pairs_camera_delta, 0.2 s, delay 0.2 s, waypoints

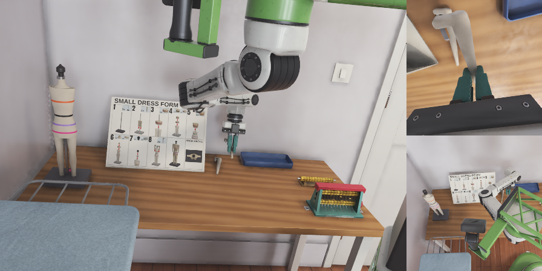R 123 60 1392, -9 99 13, 99 8 7, 11. Base. Camera 683, 10 -92 -38

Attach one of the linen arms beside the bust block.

position x=-94 y=-44 z=-51 rotation rx=+16.2 ry=+0.2 rz=+1.0 grip=-11 | base forward=+0 left=+0 turn_left=+0.0
